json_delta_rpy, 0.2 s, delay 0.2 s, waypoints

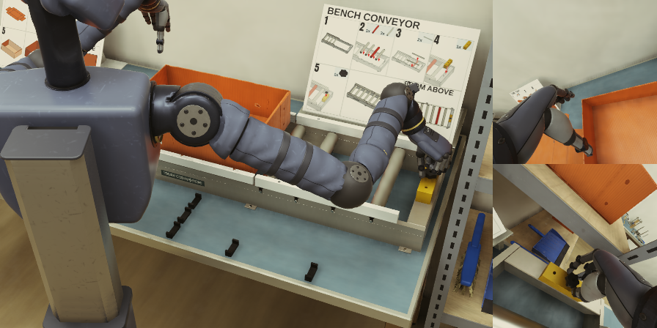R 288 -757 123, 0 0 -100, -38 -92 0, 8, tips 1 31 124, 29 65 126, 6 45 70, -10 42 62, -22 41 56. L 587 -86 334, 0 0 -100, -100 0 0, 96, tips 15 12 123, 21 -106 124, 4 -106 125, -13 -107 122, -28 -104 102. Base. Camera -959 -361 1132, 78 3 -62, 3 -100 -2

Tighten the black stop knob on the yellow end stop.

{"right": {"position": {"x": -0.2, "y": 1.0, "z": 0.7}, "rotation": {"roll": 0.1, "pitch": 0.0, "yaw": -0.1}, "thumb": {"thumb_x": -2.8, "thumb_y": -1.8, "thumb_z": 0.1}, "index": {"index_x": 1.5, "index_y": 1.2, "index_z": -0.5}, "middle": {"middle_x": 0.0, "middle_y": 0.0, "middle_z": -0.8}, "ring": {"ring_x": 0.0, "ring_y": 0.0, "ring_z": -0.4}, "little": {"little_x": 0.3, "little_y": 0.0, "little_z": -0.4}}, "left": {"position": {"x": -0.5, "y": 0.7, "z": -0.6}}, "base": {"forward": 1.3, "left": 0.0, "turn_left": 0.0}}
